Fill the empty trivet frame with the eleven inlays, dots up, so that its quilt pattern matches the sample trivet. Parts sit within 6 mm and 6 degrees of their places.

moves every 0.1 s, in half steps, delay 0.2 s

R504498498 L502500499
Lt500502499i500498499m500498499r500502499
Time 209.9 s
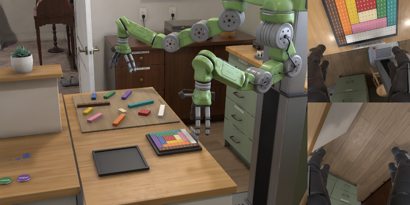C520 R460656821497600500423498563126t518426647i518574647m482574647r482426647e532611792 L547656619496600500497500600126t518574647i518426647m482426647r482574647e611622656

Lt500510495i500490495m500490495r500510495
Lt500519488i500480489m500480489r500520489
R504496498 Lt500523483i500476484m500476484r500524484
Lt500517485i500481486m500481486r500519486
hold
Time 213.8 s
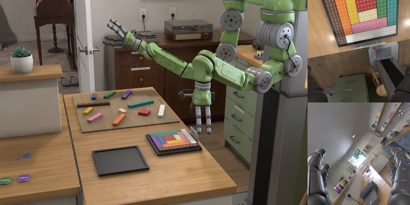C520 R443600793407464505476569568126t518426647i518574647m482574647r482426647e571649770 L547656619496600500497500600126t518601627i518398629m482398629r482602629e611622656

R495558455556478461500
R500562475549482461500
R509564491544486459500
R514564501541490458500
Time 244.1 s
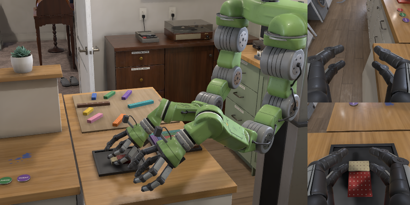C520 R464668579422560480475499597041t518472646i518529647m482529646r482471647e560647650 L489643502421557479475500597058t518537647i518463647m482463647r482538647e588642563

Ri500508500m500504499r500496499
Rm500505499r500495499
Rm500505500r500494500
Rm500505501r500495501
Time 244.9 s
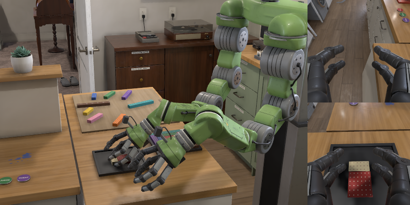C520 R463668579422560480475499597057t518463646i518537647m482537647r482464647e560647650 L489643502421557479475500597058t518537647i518463647m482463647r482538647e588642563

R490442537498506501500
R479444572498510501500t500498500i500503500m500503500r500497500
R467458605500514500500t500495500i500505500m500505500r500495500
R461476627500518500500t500498500i500503500m500503500r500497500
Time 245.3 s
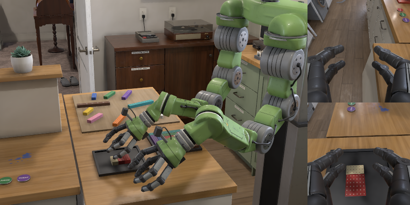C520 R462660584422559482477500597060t518462646i518538647m482538647r482462647e560645650 L489643502421557479475500597058t518537647i518463647m482463647r482538647e588642563

R456490636500520500500t500493500i500507500m500507500r500493500
R456496636501520502500t500498500i500503500m500503500r500497500
R458500635501520502500t500494500i500506500m500506500r500494500
R458500635501520502500
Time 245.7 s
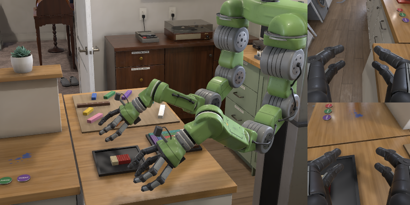C520 R454656609420559491488500599071t518456646i518543647m482544647r482456647e560646659 L489643502421557479475500597058t518537647i518463647m482463647r482538647e588642563

R458500635501520502500
R457500638501522502500
R459498637499522503500
R459498637501520502500
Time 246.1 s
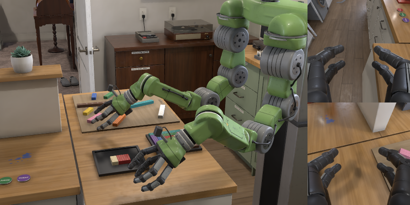C520 R445656637419559502502500600079t518452646i518548647m482548647r482452647e559648667 L489643502421557479475500597058t518537647i518463647m482463647r482538647e588642563

R458500635501520502500
R457500633501520502500
R458500635501520502500
R459500632501520502500
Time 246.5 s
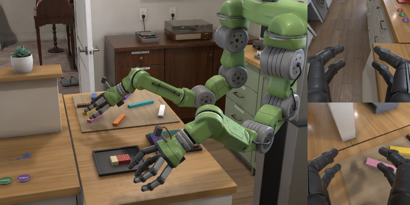C520 R435656665420558513516500599080t518452646i518548647m482548647r482452647e556648673 L489643502421557479475500597058t518537647i518463647m482463647r482538647e588642563

R461506624501518502500
R468512607500516500500
R479518576500512500500
R487522545501508502500
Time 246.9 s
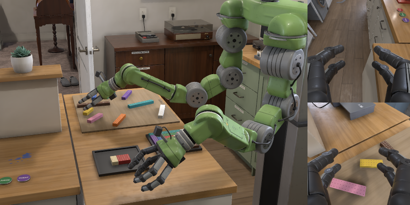C520 R427657691422558523528500596080t518452646i518548647m482548647r482452647e550646679 L489643502421557479475500597058t518537647i518463647m482463647r482538647e588642563

R496516518
hold
hold
hold
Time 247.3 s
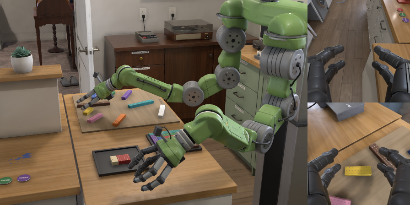C520 R424661699423557527533500594080t518452646i518548647m482548647r482452647e547646681 L489643502421557479475500597058t518537647i518463647m482463647r482538647e588642563

hold
hold
hold
R502500499
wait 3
R502508499
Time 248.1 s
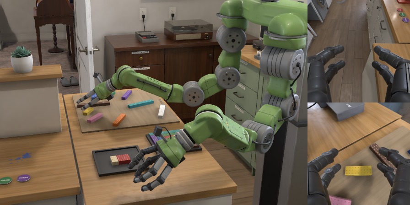C520 R424661699423557527533500594080t518452646i518548647m482548647r482452647e547646681 L489643502421557479475500597058t518537647i518463647m482463647r482538647e588642563

R503518496
R503526496
R502526499
R503524501
R503518501
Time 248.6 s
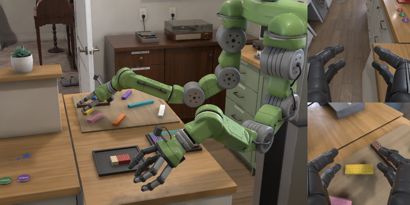C520 R424664698423557527533500594080t518452646i518548647m482548647r482452647e548647681 L489643502421557479475500597058t518537647i518463647m482463647r482538647e588642563

R503508501
hold
hold
Rt500506500i500496500m500495500r500505500
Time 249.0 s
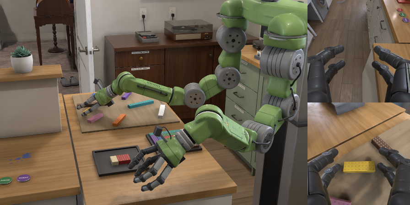C520 R424668698423557527533500594080t518452646i518548647m482548647r482452647e548648681 L489643502421557479475500597058t518537647i518463647m482463647r482538647e588642563

hold
Ri500495500m500495500r500505500
Rt500504500i500495500m500495500r500505500
Rt500501500i500498500m500497500r500503500
Rt500508499i500489499m500488499r500512499
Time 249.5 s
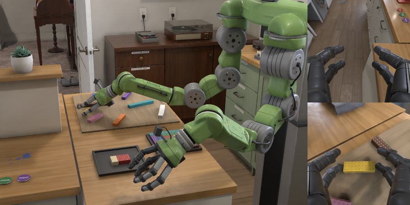C520 R424668698423557527533500594071t518457646i518544647m482544647r482456647e549648681 L489643502421557479475500597058t518537647i518463647m482463647r482538647e588642563

Rt500502500i500497500m500497500r500503500
Rt500507500i500489499m500488499r500512499
R503496501t500497501i500503500m500499500r500501500
R503492501i500504500
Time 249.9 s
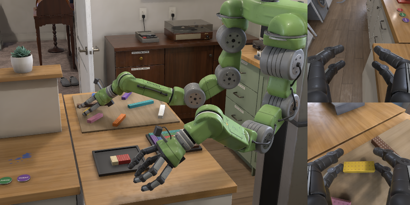C520 R424668698423557527533500594058t518463646i518537647m482541647r482460647e549648681 L489643502421557479475500597058t518537647i518463647m482463647r482538647e588642563

R501488502t500496500
R500484500
R500484500
R503490501m500498500
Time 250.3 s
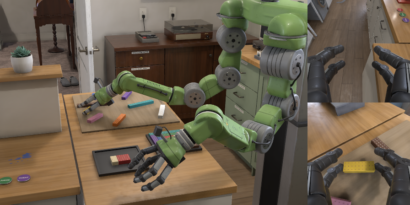C520 R424667699423557527533500594062t518460647i518539646m482541647r482459647e548647681 L489643502421557479475500597058t518537647i518463647m482463647r482538647e588642563

Rr500502500
Rm500497500
hold
R502488499500498500500r500503499
R502472499m500497499
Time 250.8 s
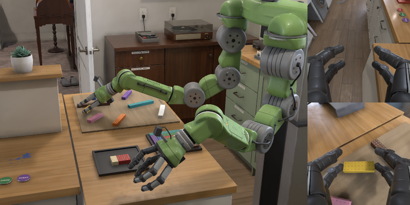C520 R424665699423557527533500594063t518460647i518540646m482541647r482459647e548647681 L489643502421557479475500597058t518537647i518463647m482463647r482538647e588642563

R510458481500488500500
R521458450500470500500m500496499r500503500
R533468421500454500500m500496500r500504500
R540480404500444500500e536514499
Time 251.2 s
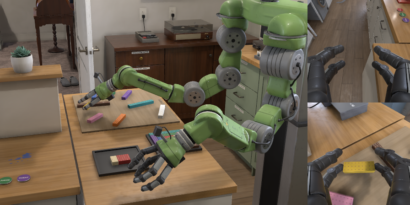C520 R425660696421557522527500596063t518460647i518540646m482541646r482459646e548646681 L489643502421558479475500597058t518537647i518463647m482463647r482538647e588642563

R544490395500438500500e533514498
R543496394499436498500e525510500
R543498392497436499500e516504501
R541498393497436499500e506502499
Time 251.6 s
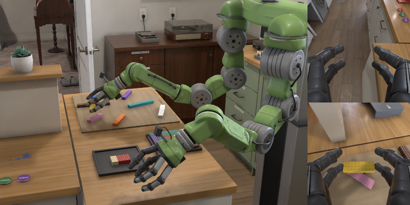C520 R433656675419557491489499599063t518460647i518540646m482541646r482459646e555648681 L489643502421557479475500597058t518537647i518463647m482463647r482538647e588643563

R543498394498434501500m500495500r500505500e496498497
R543498394498434501500e486494496
R543498394498434501500r500505501e478492493
R543498394499434498500e468488490
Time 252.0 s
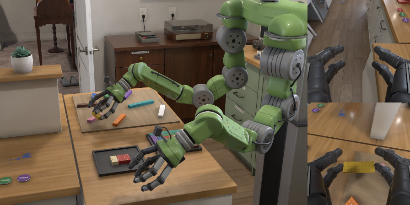C520 R442656653430557457448499585063t518460647i518540646m482541647r482459646e558649681 L489643502421557479475500597058t518537647i518463647m482463647r482538647e588642563

R543500392499436498500e459484487
R541500393499436498500e453480484
R541498393499434498500m500495500r500506499e446476479
R542498394499434498500
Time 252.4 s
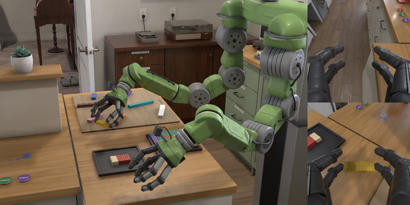C520 R451656630455558432416500555063t518460647i518540646m482540647r482459647e553647679 L489643502421557479475500597058t518537647i518463647m482463647r482538647e588642563

R543500394497436499500
R543500394498436501500
R541506397500440500500
R538514405500444500500m500494499
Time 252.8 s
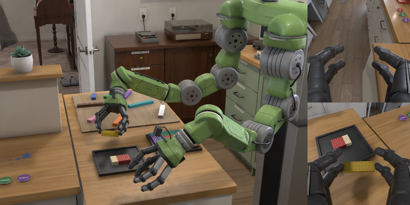C520 R460656608489557419401500513063t518460647i518540646m482541647r482460647e542641674 L489643502421557479475500597058t518537647i518463647m482463647r482538647e588642563

R530524428499456498500m500493499r500505499
R520528456500474500500
R510524481500488500500
R506512495
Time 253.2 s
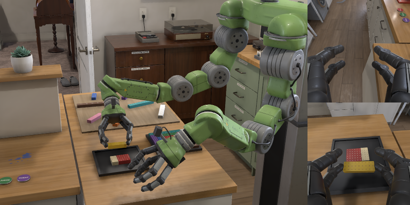C520 R468660591518557420403500478063t518460647i518540646m482540646r482460647e531633664 L489643502421558479475500597058t518537647i518463647m482463647r482538647e588642563

Rr500506499
hold
hold
hold
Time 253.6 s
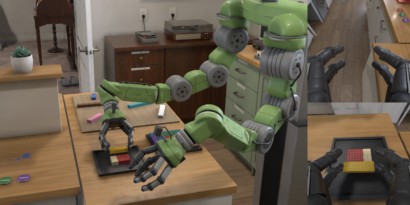C520 R469663589521557421403500475063t518460647i518540646m482540646r482459646e529633663 L489643502421557479475500597058t518537647i518463647m482463647r482538647e588642563

R501504502498500501500r500507500
R500510500
R500514500497500499500
R500512500m500493500
R503512501
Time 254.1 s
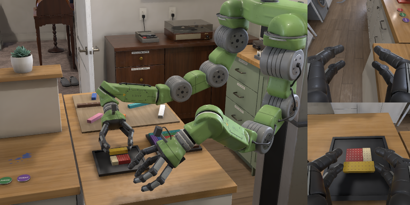C520 R468664589521557420403500475063t518460647i518540646m482540646r482460646e529633663 L489643502421557479475500597058t518537647i518463647m482463647r482538647e588642563

R504512498
R504512498
R503510501
hold
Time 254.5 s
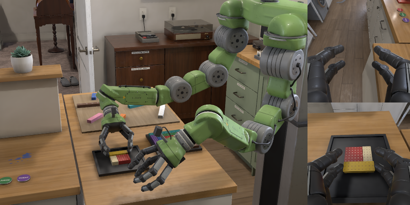C520 R468667588521556420403500475063t518460647i518540646m482540647r482460647e529634662 L489643502421557479475500597058t518537647i518463647m482463647r482538647e588642563

Rt500497500i500503500m500496500r500505500
Rt500491500i500509500m500503500r500498500
Rm500505500r500496500
Rm500506500r500495500
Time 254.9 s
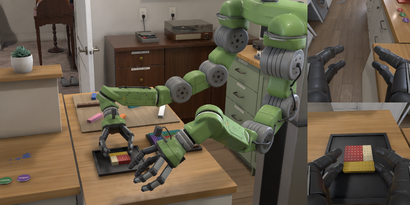C520 R468668588521556420403500475066t518459647i518541647m482541647r482459647e529634662 L489643502421557479475500597058t518537647i518463647m482463647r482538647e588642563

Rm500506500r500494500
Rr500495500
R503498501
hold
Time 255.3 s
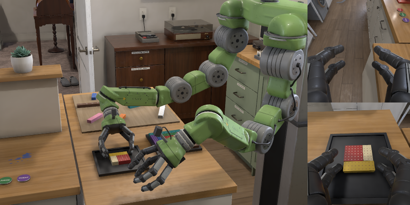C520 R468668588521556420403500475081t518452647i518548647m482547647r482454647e529634662 L489643502421557479475500597058t518537647i518463647m482463647r482538647e588642563

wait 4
R502498504
hold
hold
hold
R502480504
